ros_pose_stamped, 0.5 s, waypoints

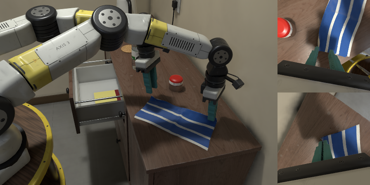R 637 -576 266, -1 -10 -99, -100 0 1, 2. L 636 -317 303, 0 -17 -99, -100 1 0, 32. Camera -87 -698 884, 68 42 -60, 52 -85 0
right_pose: {position: {x: 0.6367, y: -0.5755, z: 0.2663}, orientation: {x: 0.706, y: -0.707, z: 0.034, w: 0.039}}
right_gripper: {position: 0.0024}
left_pose: {position: {x: 0.6362, y: -0.3172, z: 0.3028}, orientation: {x: 0.703, y: -0.706, z: 0.061, w: 0.061}}
left_gripper: {position: 0.0325}

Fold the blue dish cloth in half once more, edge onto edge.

right_gripper: {position: 0.0000}
left_pose: {position: {x: 0.6556, y: -0.3265, z: 0.2519}, orientation: {x: 0.705, y: -0.703, z: 0.066, w: 0.064}}
left_gripper: {position: 0.0255}
